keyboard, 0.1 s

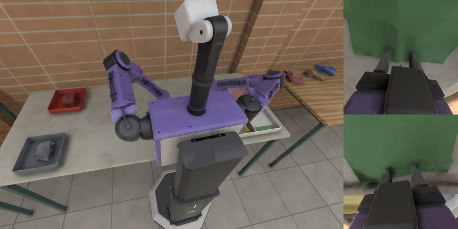R 278 853 807, 1 100 0, -36 0 93, 52. L -27 853 687, 0 100 0, 36 0 -93, 52. Base. Camera 1667, 2 76 65, 100 -3 0

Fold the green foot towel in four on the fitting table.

R> x5 L> x4
